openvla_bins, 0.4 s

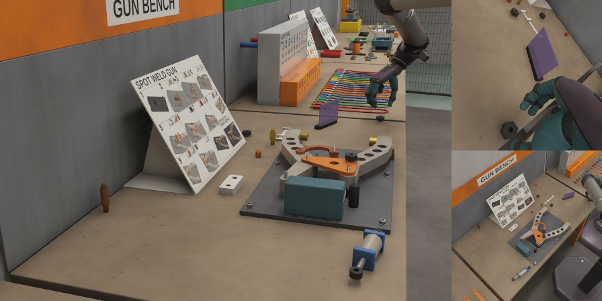R 537 -162 1771, 1 95 32, -98 7 -18, 41, tips 15 19 124, 24 75 125, 6 75 125, -10 40 66, -21 39 60. Base. Camera 487, -1 -95 -32

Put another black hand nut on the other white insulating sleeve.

128 134 130 127 80 111 111 128 128 128 128 128 128 128 128 128 128 128 128 128 128 128 128 128 128
